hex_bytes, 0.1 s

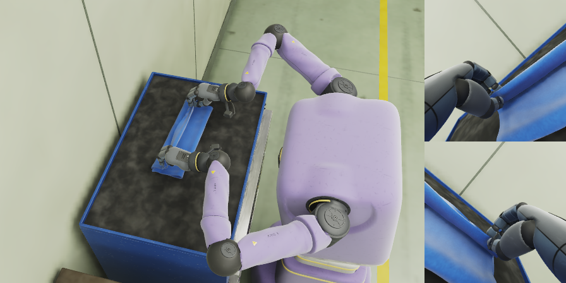R -58 1114 1014, -49 85 16, -81 -52 26, 0, tips 18 36 103, 26 51 106, 7 51 106. L -139 1114 760, -50 85 15, 81 52 -26, 1, tips 18 -36 103, 26 -53 107, 7 -53 107. Camera 1160, 0 80 60, 100 0 0

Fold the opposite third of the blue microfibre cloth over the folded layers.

7FF7E07DA85B802802D467FA7A981380083B80D8008288077FB8247DD7A880A7FBD517F985180E8007C580D8007D9807
